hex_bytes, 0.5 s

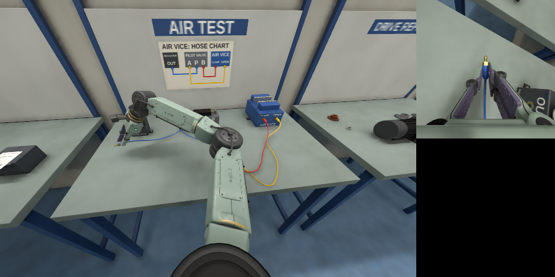R -397 428 493, -60 79 -10, -47 -26 85, 13. Base. Head 11 40. Camera 512, 0 64 77, 100 0 0

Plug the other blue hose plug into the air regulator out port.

7C48547AC5726C5B8AFFF800800800800800
